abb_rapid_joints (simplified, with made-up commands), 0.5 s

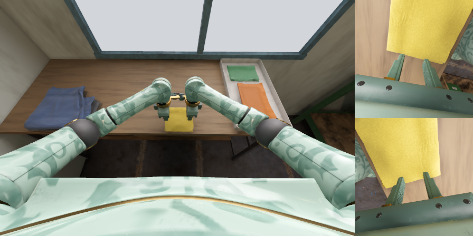R joints 47 12 -61 77 73 -107 -4, 475 -63 824, 6 2 -100, 100 0 6, 40. L joints 47 13 -62 79 72 -107 -2, 472 59 826, 9 -2 -100, -100 0 -9, 40. Torso joints 388. Base. Head 0 60. Camera 116 0 1408, 50 0 -87, 0 -100 0
T_ROB_R: MoveAbsJ [47.0,12.2,-61.3,77.0,73.3,-106.6,-3.8], v10, fine, tool0;
T_ROB_R: g_MoveTo 40.3;
T_ROB_L: MoveAbsJ [46.6,12.5,-62.1,79.3,71.8,-106.6,-2.2], v10, fine, tool0;
T_ROB_L: g_MoveTo 40.0;
Set_torso [388.3];
Set_base [0.0,0.0,0.0];
Set_head [0.1,60.0];

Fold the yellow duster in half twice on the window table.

T_ROB_R: MoveAbsJ [47.5,9.8,-61.1,69.5,73.1,-103.3,-8.9], v60, fine, tool0;
T_ROB_L: MoveAbsJ [49.0,6.0,-61.7,65.1,72.8,-103.0,-9.1], v150, fine, tool0;
